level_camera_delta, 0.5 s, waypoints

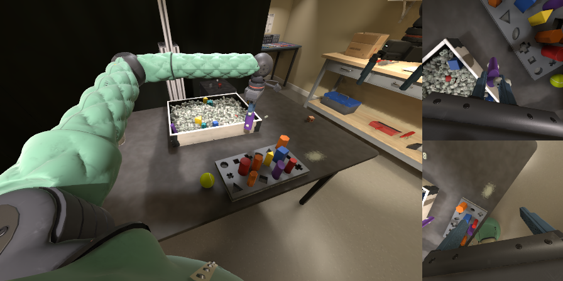R 593 189 494, 0 100 0, 91 0 -41, 110. L 194 369 603, 0 100 0, -53 0 -85, 24. Base. Head 24 42. Camera 588, 0 68 73, 100 1 0

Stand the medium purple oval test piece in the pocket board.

R500500500 L554550392499488500489 B500500500
